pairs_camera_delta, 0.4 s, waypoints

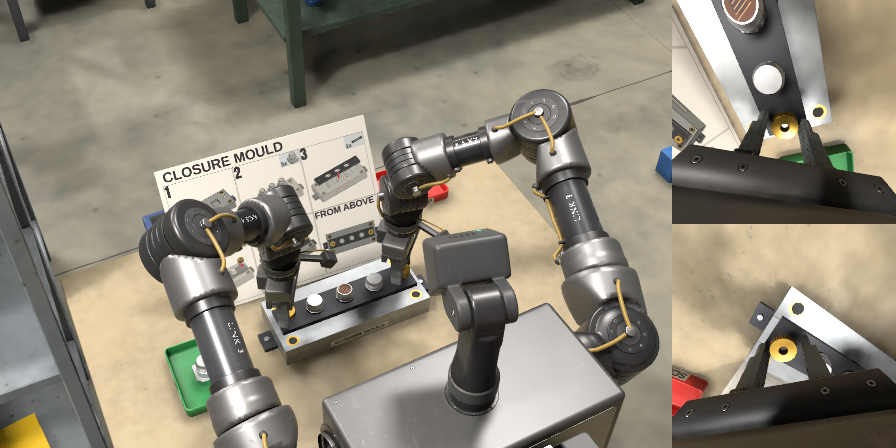R 125 88 1804, 3 70 72, -33 68 -65, 41. L -92 163 1741, 3 69 72, -10 72 -69, 41. Base. Camera 2299, -3 -69 -72

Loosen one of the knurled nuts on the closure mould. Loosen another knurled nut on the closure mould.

R: position x=+1 y=+0 z=+0 rotation rx=+1.6 ry=+39.9 rz=+41.0 | L: position x=+0 y=+0 z=-1 rotation rx=+1.9 ry=+39.9 rz=+41.2 | base forward=+0 left=+0 turn_left=+0.0
